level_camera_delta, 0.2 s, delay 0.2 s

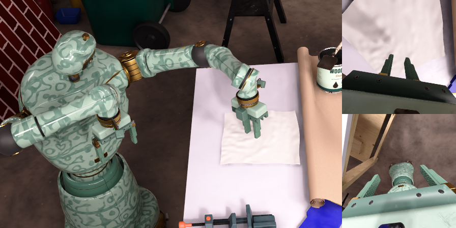R -315 1132 1146, 0 100 0, -78 0 -62, 110. L 108 1184 1221, 7 100 -7, 65 -10 -75, 31. Camera 2188, -9 66 75, 99 13 0

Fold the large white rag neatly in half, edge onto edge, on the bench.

R500500500 L465501471506534502503
